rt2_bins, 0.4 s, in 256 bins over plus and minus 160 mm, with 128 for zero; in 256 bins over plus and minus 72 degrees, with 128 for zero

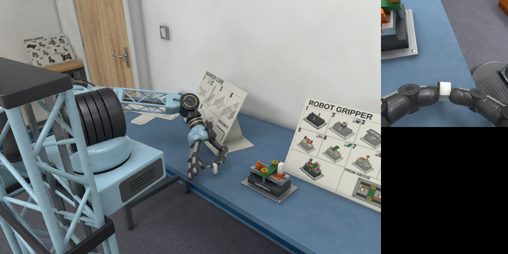R 509 -28 49, -32 -68 -66, -92 39 3, 12, tips 0 -20 157, 30 95 177, 0 16 159, -30 97 176. Base. Camera -289 -628 717, 67 60 -44, 64 -77 -6

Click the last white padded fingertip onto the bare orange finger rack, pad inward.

0 129 128 124 127 129 129 254 128 128 128 128 128 128 128 128 128 128 128 128 128 128 128
